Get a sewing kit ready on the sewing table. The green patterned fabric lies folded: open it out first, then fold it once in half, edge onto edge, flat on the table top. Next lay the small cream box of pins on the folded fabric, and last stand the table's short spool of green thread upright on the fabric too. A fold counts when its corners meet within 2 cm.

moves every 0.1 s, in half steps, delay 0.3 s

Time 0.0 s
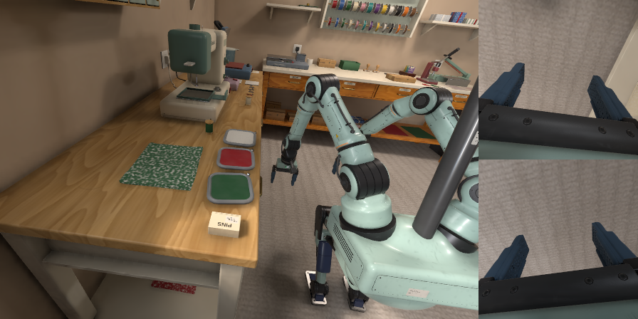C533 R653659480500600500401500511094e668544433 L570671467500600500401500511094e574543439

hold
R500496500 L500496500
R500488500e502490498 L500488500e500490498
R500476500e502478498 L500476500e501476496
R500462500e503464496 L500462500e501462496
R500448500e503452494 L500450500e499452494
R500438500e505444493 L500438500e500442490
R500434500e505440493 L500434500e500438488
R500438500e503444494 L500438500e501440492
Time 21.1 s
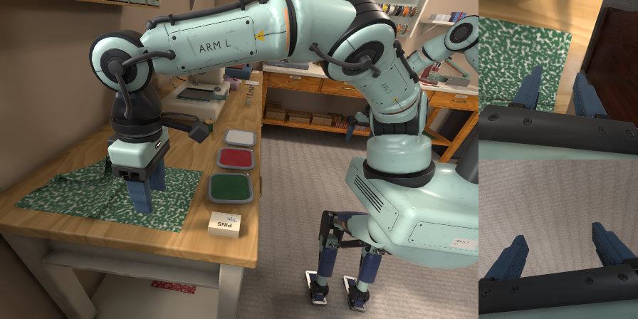C533 R653609480500600500401500511094e670494433 L464572325500600500489500401047e537501339

L504560503
L502540500
L502532500
L500522500
hold
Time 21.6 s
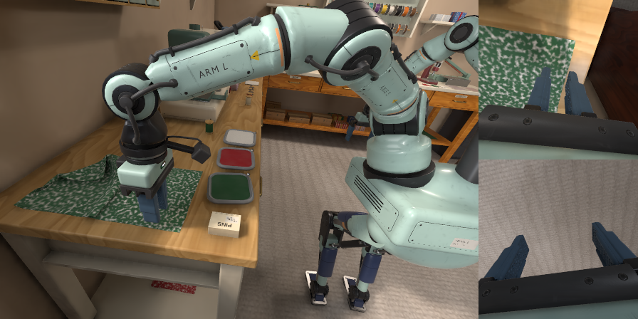C533 R653609480500600500401500511094e670494433 L465582326500600499488499401024e536503338

hold
hold
hold
hold
L500502500498500500500
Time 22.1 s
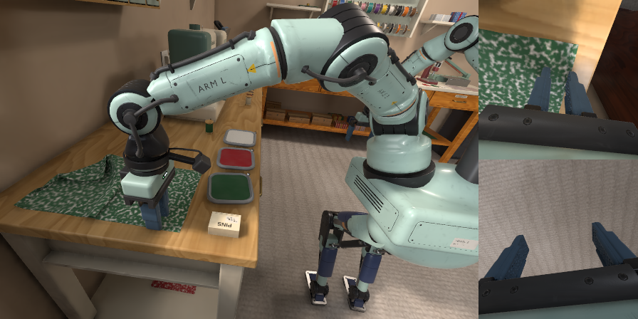C533 R653609480500600500401500511094e670494433 L465587326500600499488499401024e536505338

L500504500
hold
L500504500
L500504500500500500495
L500504502
L501506504500500500493
L501506506
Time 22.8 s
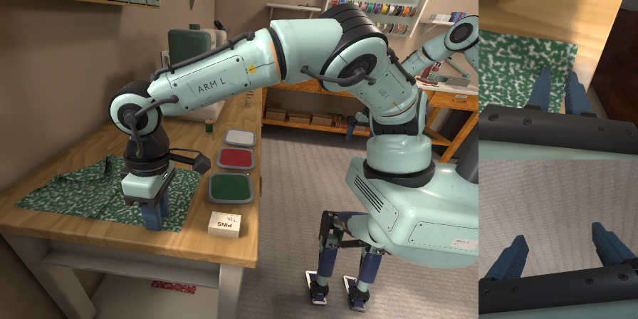C533 R653609480500600500401500511094e670494433 L465587326500600498488498401021e535505338

L501504508500502500497
L500504510
L500504510500500498497
L501504508
L503504509
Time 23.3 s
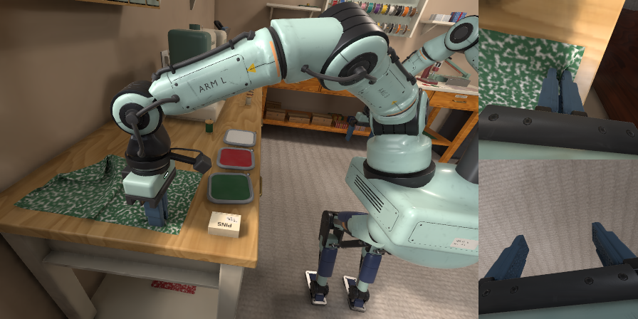C533 R653609480500600500401500511094e670494433 L465587327500600498487498401009e535505338

L503504509
L502504510
L501502508
hold
hold
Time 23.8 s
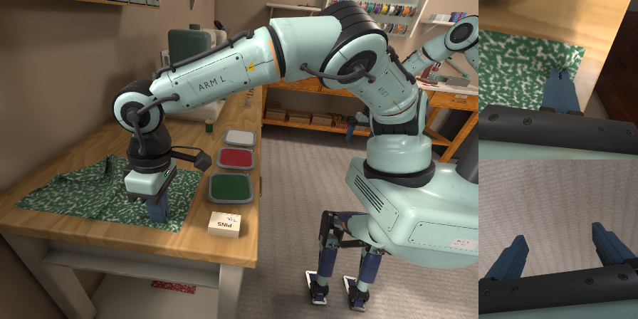C533 R653609480500600500401500511094e670494433 L465587328500600498488498401002e535504339

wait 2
L501490506
L501476508
L500464512
L500462510
L501474508
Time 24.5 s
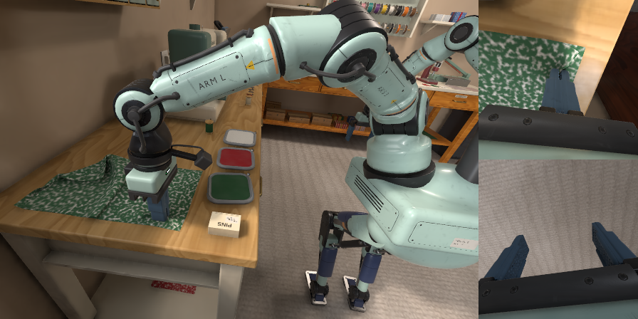C533 R653609480500600500401500511094e670494433 L466587329500600498488498401002e535504339

hold
hold
L500500500
hold
L499492504
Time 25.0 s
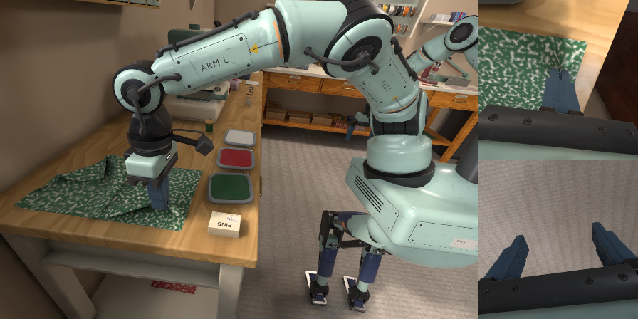C533 R653609480500600500401500511094e670494433 L466581331500600498488498401002e536500341

L503462523
L505428547502500502500
L509406574
L510406593
L512422607
L513436615500498498500
L514452621
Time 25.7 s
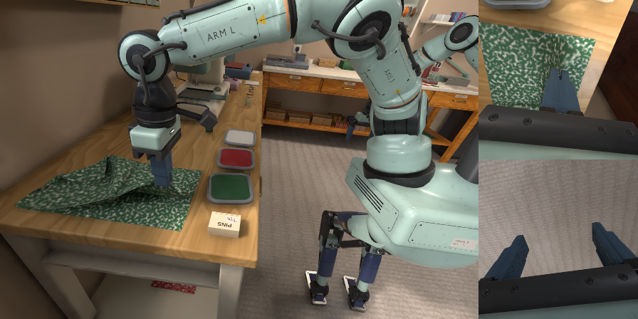C533 R653609480500600500401500511094e670494433 L467570339499600499488499401002e539494344

L513464625
L515480630e506472564
L514492632502500500500e502480563
L514508632
L514520630
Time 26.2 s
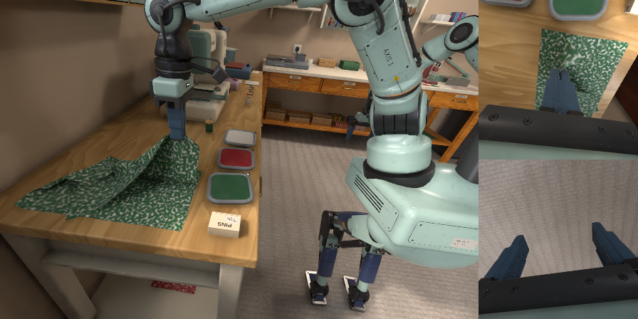C533 R653609480500600500401500511094e670494433 L470557367500600499489499401002e542483359

L513536625
L514550621
L511566613502500500500
L511580603
L511592589
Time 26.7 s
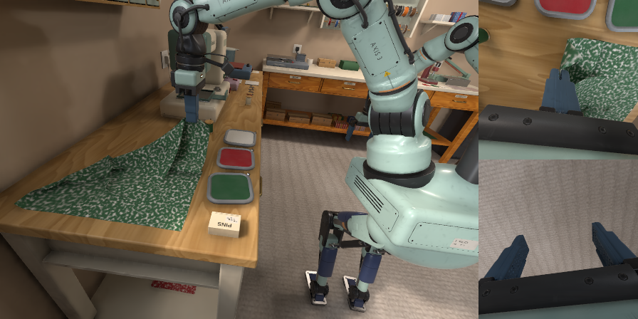C533 R653609480500600500401500511094e670494433 L473562395500600499489499401002e540483370

L509596574
L506588554
L503574535500500500516
L502546516
L501522506
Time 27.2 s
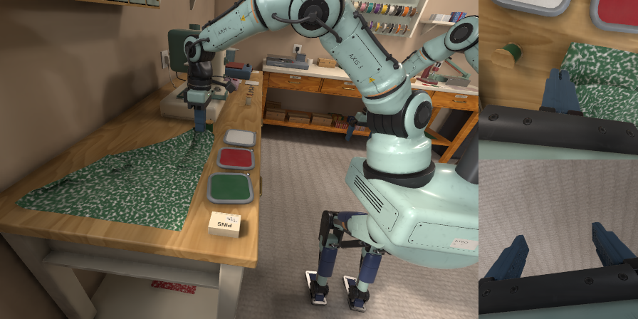C533 R653609480500600500401500511094e670494433 L474579412500600500489500401002e534490375

hold
hold
L500500500
hold
hold
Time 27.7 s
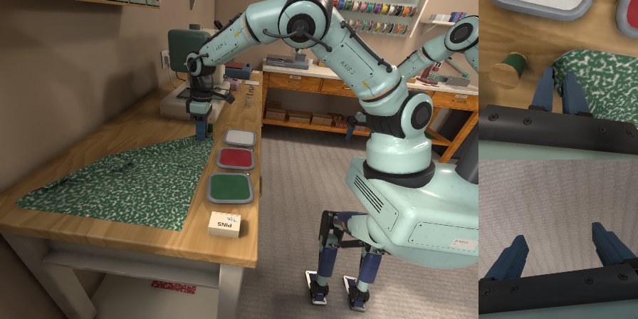C533 R653609480500600500401500511094e670494433 L475587415500600500489500401018e530495377

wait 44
L499472504
L499446504500498500505e519472507
L495424493502490502500
L492424474500482500510
L481436451500470500500
L476446432500462500510
